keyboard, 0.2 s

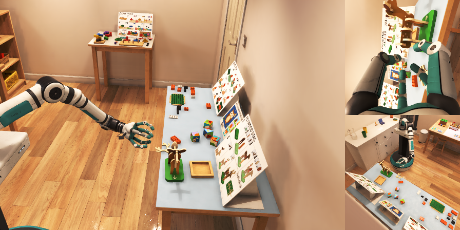R -83 918 1253, 94 13 -32, 13 71 69, 34, tips 0 -19 147, 48 -16 147, 17 23 147, -17 23 146, -48 -16 147. Base. Camera 1048, 3 52 85, 100 -5 0

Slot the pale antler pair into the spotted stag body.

> a1 f27 w19 k12 q5 j1
